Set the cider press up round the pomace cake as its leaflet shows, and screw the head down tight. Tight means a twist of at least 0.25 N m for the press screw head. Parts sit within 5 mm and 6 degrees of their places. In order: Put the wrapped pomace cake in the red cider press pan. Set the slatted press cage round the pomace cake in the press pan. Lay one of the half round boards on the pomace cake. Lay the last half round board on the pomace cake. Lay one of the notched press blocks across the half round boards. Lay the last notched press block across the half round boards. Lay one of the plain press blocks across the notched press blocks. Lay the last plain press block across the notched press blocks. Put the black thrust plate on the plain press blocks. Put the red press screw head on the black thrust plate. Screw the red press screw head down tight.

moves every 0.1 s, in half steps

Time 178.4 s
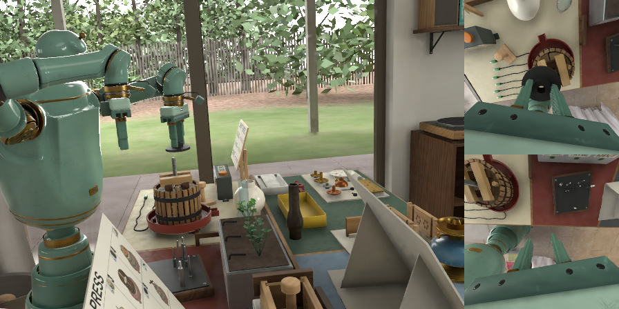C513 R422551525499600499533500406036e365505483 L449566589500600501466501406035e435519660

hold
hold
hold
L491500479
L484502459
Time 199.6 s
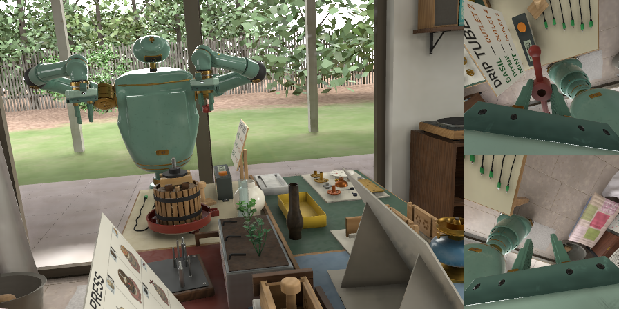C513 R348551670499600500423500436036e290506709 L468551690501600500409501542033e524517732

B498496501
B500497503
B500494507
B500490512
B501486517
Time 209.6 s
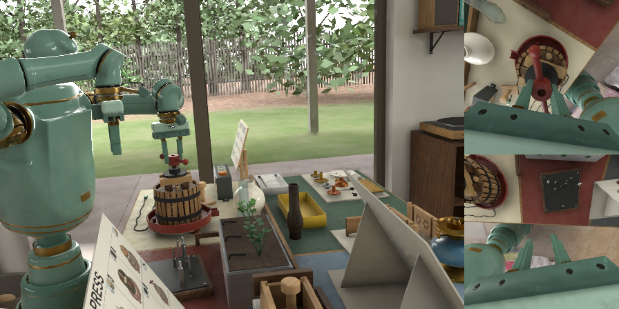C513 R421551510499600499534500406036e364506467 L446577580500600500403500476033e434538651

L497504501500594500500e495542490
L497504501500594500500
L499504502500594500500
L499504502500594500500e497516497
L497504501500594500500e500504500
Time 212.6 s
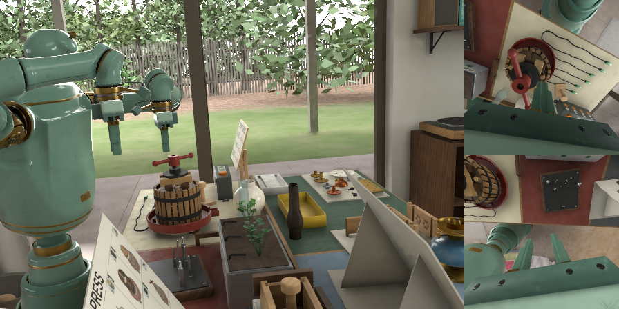C513 R421551510499600499534500406036e364506467 L439570589500600500472500596000e434535659

L497502501
L497516501
L500532500
L502538501
L504534501
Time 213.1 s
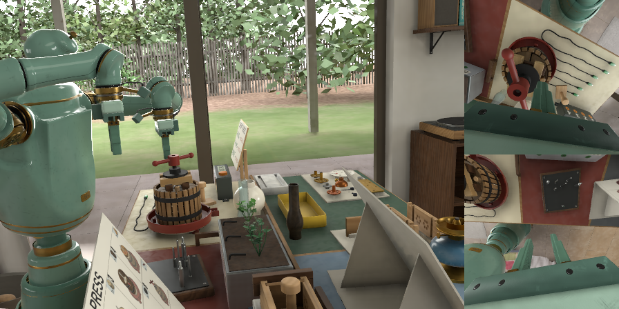C513 R421551510499600499534500406036e364506467 L439577589500600500472500596000e434540659

L511522511500494500500
L525508518500484500500
L546502514500476500500
L564500501500472500500
L569500471501468498500e501502458
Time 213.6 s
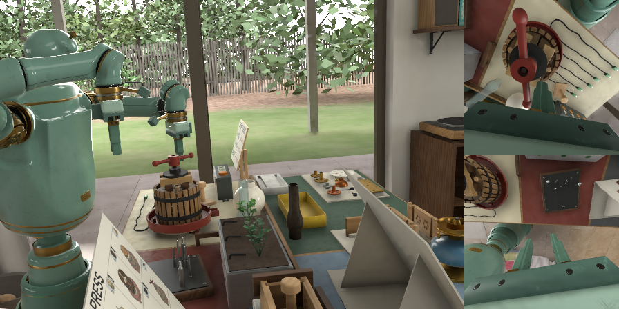C513 R421551510499600499534500406036e364506467 L451579591499600500454500589000e434542660

L564500441499464497500
L534500419499462497500
L497498409501462498500
L458496420499462497500
L428496438499462497500
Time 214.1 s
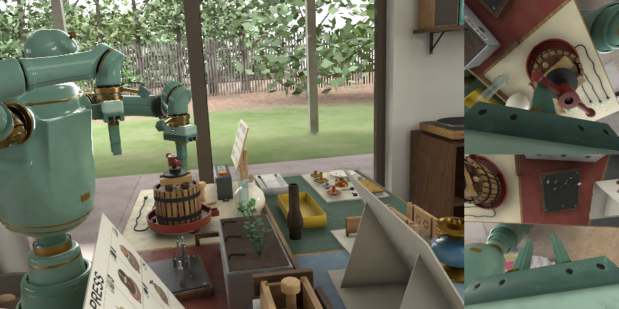C513 R421551510499600499534500406036e364506468 L454579572500600501428500570000e433538639

L409498474498462499500
L408500512498462499500
L425500550500462500500
L448500579501462503500e508486580
L487500594501462503500e504494589
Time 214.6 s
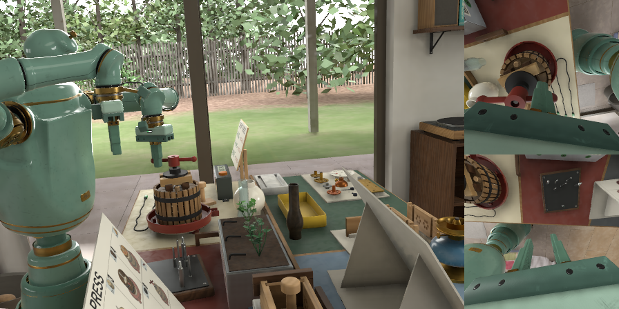C513 R421551510499600500534500406036e364505467 L433579577501600500408501539000e434533650

L525500591499464502500
L559502570499464502500
L581502540501462503500
L589502498502462501500
L586500460503462499500
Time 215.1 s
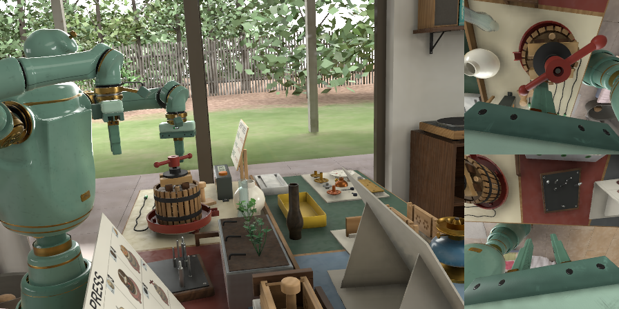C513 R421551510499600499534500406036e364505467 L452580589500600500400500501000e434532661

L559500431501462498500
L525500413501462498500
L484498413499462497500
L450496423499464497500
L424496453499464497500
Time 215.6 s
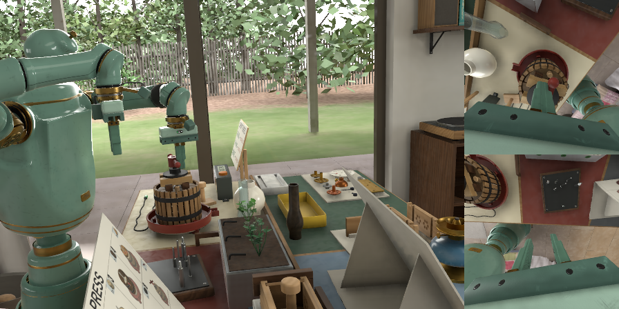C513 R421551510499600499534500406036e364505468 L451580569500600501406500465000e433528640

L408500488498462499500
L412500528500462500500e505480538
L427500562500462500500
L459500583499462502500
L494500592499464502500
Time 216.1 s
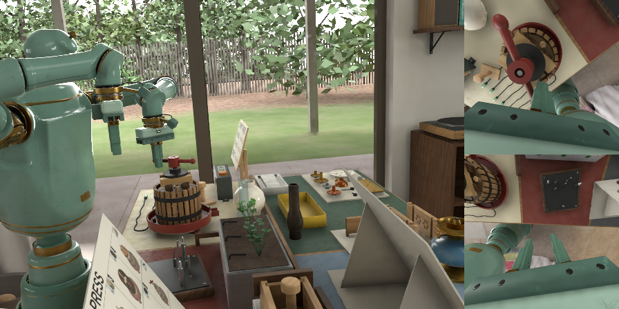C513 R421551510499600499534500406036e364506467 L434580582501600500425501434000e434522652

L534502584501464503500
L566500562501462503500
L587500525501462503500
L594500489500462500500
L578502453501464498500
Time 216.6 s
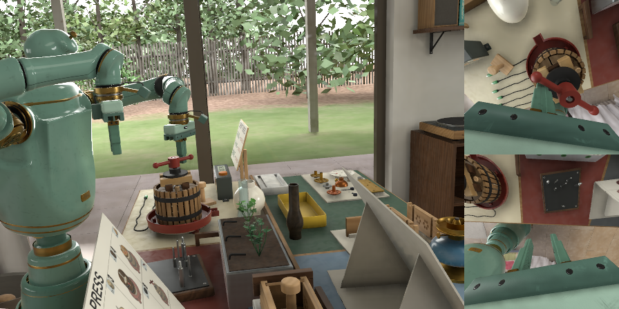C513 R421551510499600499534500406036e364506467 L454581589499600500454500411000e433522661

L552500426501464498500
L513500411501462498500
L475500409501462498500
L438498427499462497500
L414498456499462497500
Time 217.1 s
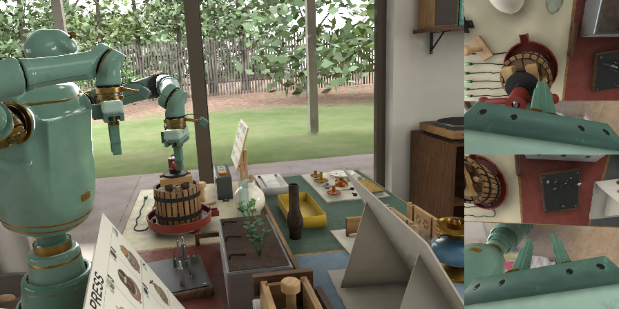C513 R421551510499600499534500406036e364506468 L450581569500600501488501401000e432519639

L408498499498464499500
L414498535497464501500
L439498569499462502500
L469500591501462503500e500476584
L509500593501462503500e500490590
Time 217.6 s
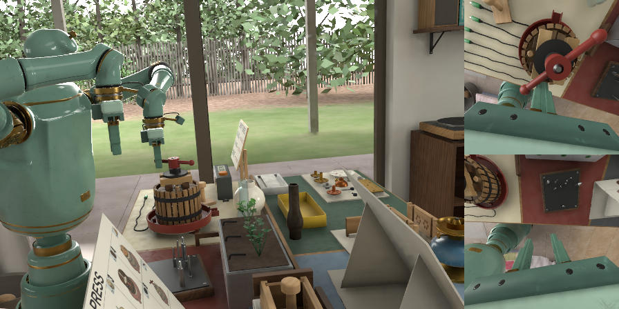C513 R421551510499600500534500406036e364506467 L434581583500600500524500403000e431510652

L548500581500462500500
L576500553502462501500
L590500517502464501500
L584500477500464500500
L567502442500462500500
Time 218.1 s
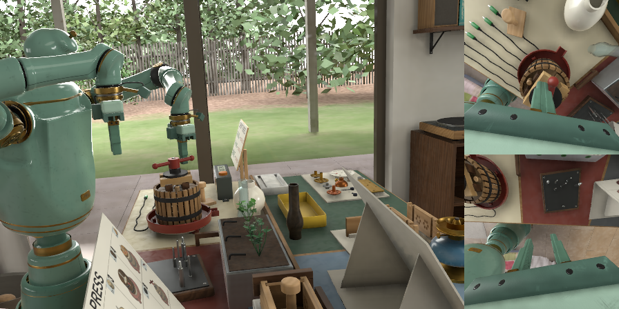C513 R421551510499600499534500406036e364505467 L455581589499600500557501418000e431511658

L535500421501462498500
L500500412501464498500
L472500427501468498500
L457500451499472497500
L456498475499478497500
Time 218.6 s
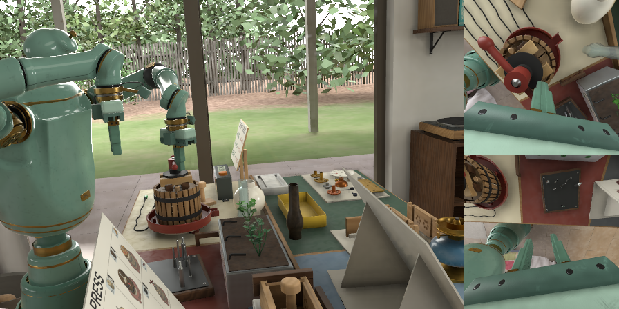C513 R421551510499600499534500406036e364505467 L451582571500600500580501439000e429510638

L465498491498486499500
L479498498
L494498500500498500500
hold
hold
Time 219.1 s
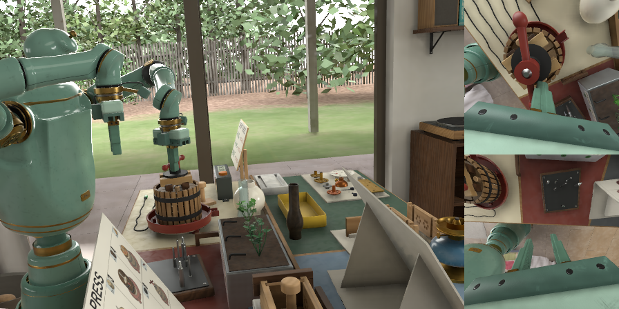C513 R421551510499600499534500406036e364505467 L448581570500600500582500443000e428508637

L499476502
L499454504
L497452520500506500500
L492462538500510500540
L492478548500512500540
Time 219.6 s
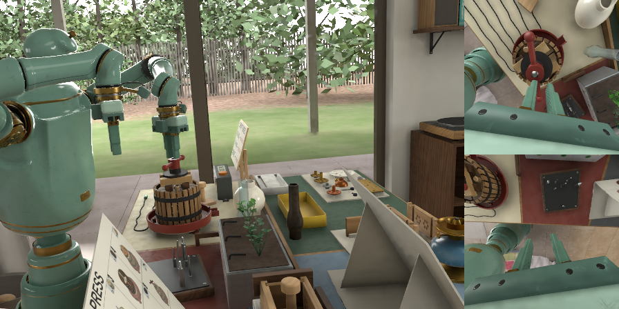C513 R421551510499600499534500406036e364505467 L447572576500600500580500439034e427503643

L493492547500510500539
L496500526502506501500
L497504507
L497518501
L497534501
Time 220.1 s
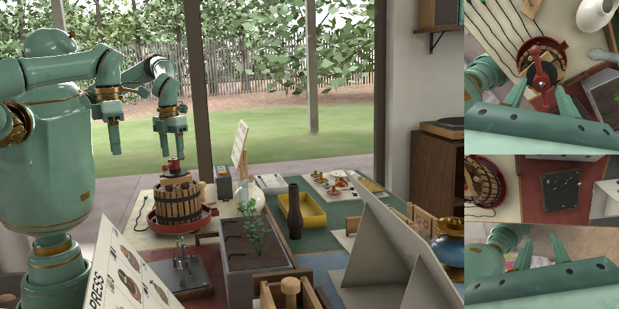C513 R421551510499600499534500406036e364505467 L446574581500600501577501436058e428502649

L497542501
L499538502500500500460
L499522502498500499460
L499506502498500499460
L497500503500500500467
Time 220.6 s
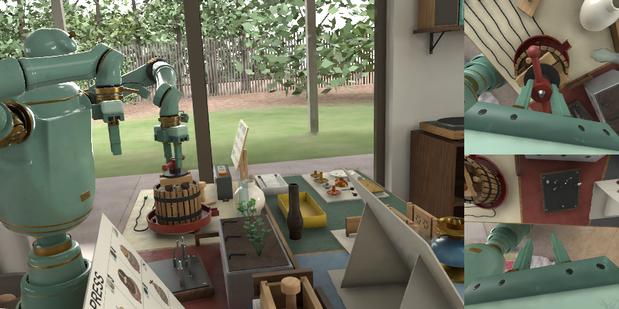C513 R421551510499600499534500406036e364505467 L446581581500600500577500436033e429506648

L497500503500504500500
L497500501500520500500
L497500501500542500500
L497500501500564500500
L497500501500580500500
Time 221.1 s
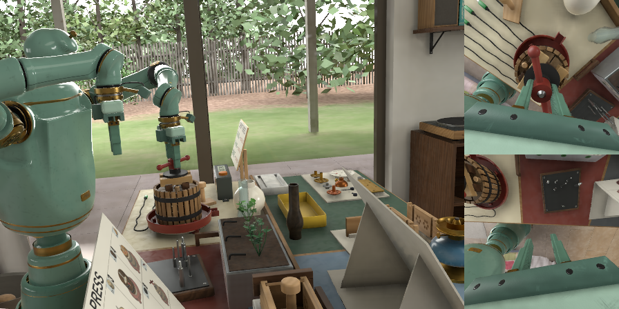C513 R421551510499600499534500406036e364505467 L446581580500600500548500412033e431510649

L497500501500586500500
L497500501500588500500
L497500501500588500500
L497500501500588500500
L497500503500590500500
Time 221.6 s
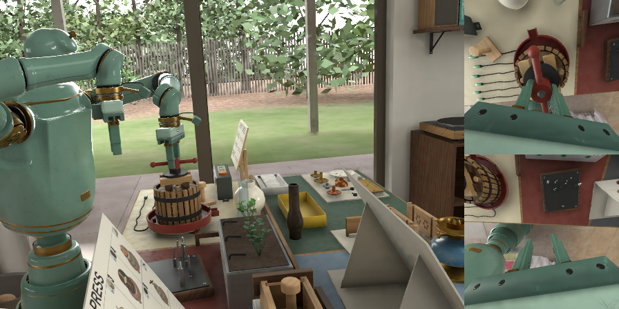C513 R421551510499600499534500406036e364505467 L446581580500600500466500406033e433518651

L499500504500588500500
L499500504500572500500
L499500504500556500500
L499500504500546500500
L499500504500540500500
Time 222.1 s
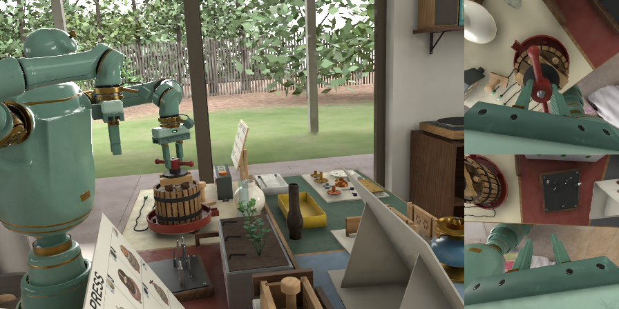C513 R421551510499600499534500406036e364505467 L446581580500600500419500441033e434525652

L499500504500538500500e503518499
L499500504500538500500
L499498504500538500500
L499498504500536500500
L499498504500530500500
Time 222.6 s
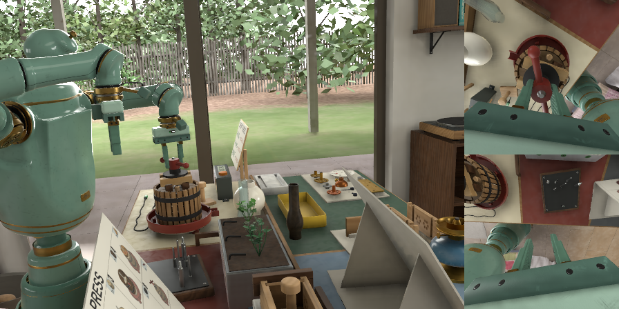C513 R421551510499600499534500406036e364505467 L446581580500600500405500470033e434528652

L499500504500524500500
L499500504500516500500
hold
hold
L499500504500506500527
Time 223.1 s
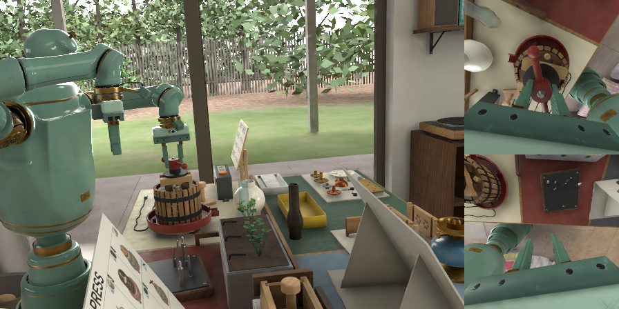C513 R421551510499600499534500406036e364505467 L446581580500600500403500477033e434529652

hold
hold
hold
L500494500
L500476500
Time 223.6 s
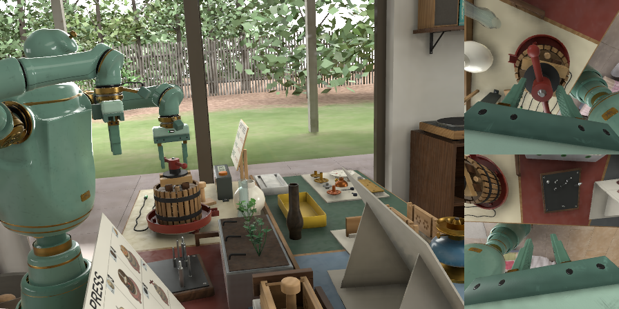C513 R421551510499600499534500406036e364505467 L446580580500600500402500479060e434529652

L499456502
L499436504500498500500
L499426515500494500500
L497442548502484501500e493460540
L492464583502474501500
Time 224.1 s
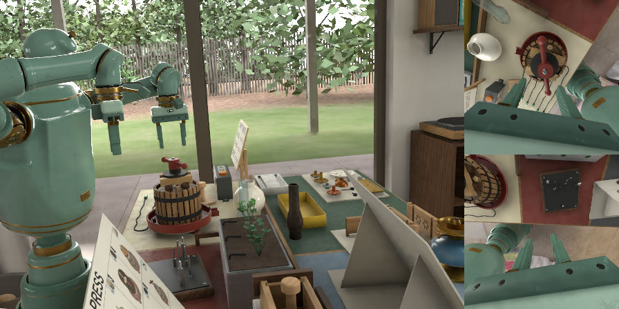C513 R421551510499600500534500406036e364505467 L445565587500600500404501470060e433518656

L492476600500470500500
L491482602500468500500
L490486599501468503500
L490490599501468503500
L492490598502468501500
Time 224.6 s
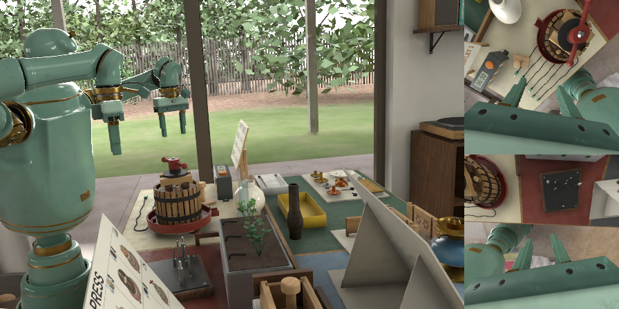C513 R421551510499600500534500406036e364505467 L443560614501600500418500443060e426513683

L494490598502468501500
L493490596502468501500
L491490589502470501500e453504572
L493492573501476503500e461510558
L499494553501482503500
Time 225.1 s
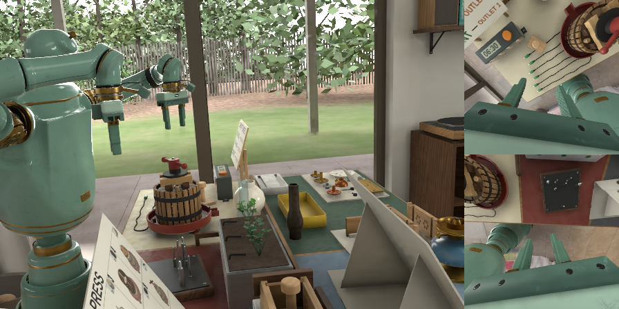C513 R421551510499600499534500406036e364506467 L442558636500600500434500425060e414513703

L500496528
hold
hold
hold
L497500501
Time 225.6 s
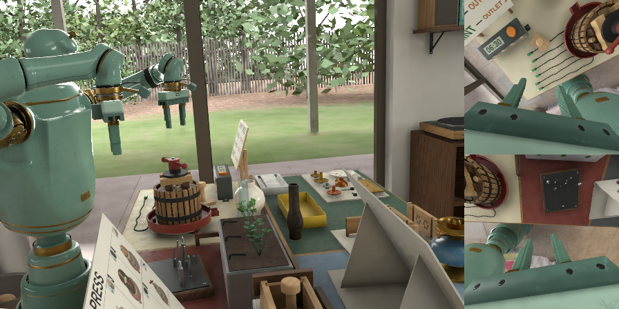C513 R421551510499600499534500406036e364505467 L442558639500600501437500423060e413513705

hold
hold
hold
hold
hold
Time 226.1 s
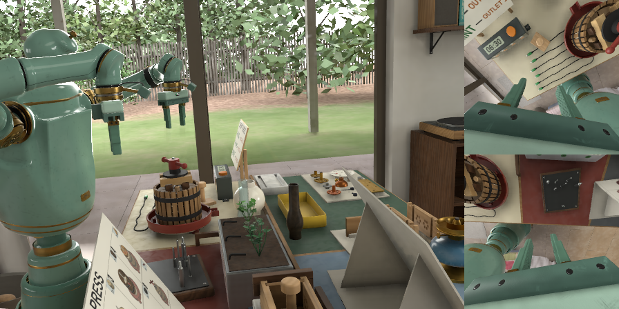C513 R421551510499600499534500406036e364505467 L442558640500600501437500423060e412513705

hold
hold
hold
hold
hold
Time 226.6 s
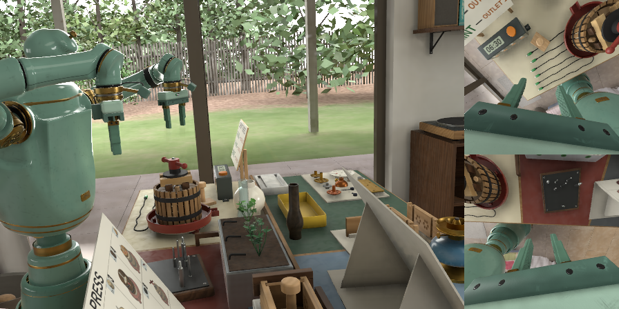C513 R421551510499600499534500406036e364505467 L442558640500600501437500423060e412513705

done
